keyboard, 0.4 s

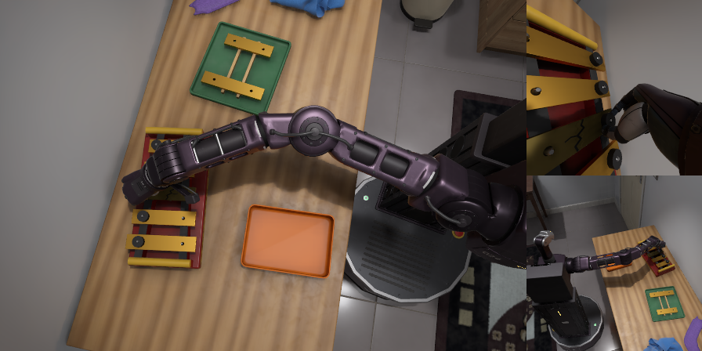R -280 807 169, -17 95 25, -85 -1 -53, 11, tips 14 22 104, 13 55 105, 6 37 53, -8 35 48, -18 34 44. Base. Camera 892, -1 97 25, 100 1 0

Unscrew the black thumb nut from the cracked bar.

> d2 f1 w1 i5 q37 j7 x11 ring -1 1 -1 little 0 1 -1
